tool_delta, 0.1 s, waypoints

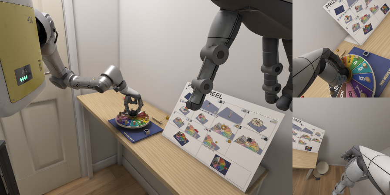R 122 80 213, 0 100 0, 99 0 16, 104, tips 9 -10 133, 25 112 135, 7 113 135, -11 113 131. L -51 436 864, -1 100 1, -94 -1 -34, 25, tips 16 -32 134, 25 -71 135, 7 -75 135, -11 -43 69. Base. Camera 519, 2 38 93, 100 -5 0

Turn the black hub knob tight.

R500501500500500500500 L501500500501501559485t500493498i500503499m500504499r500500498 B500500500
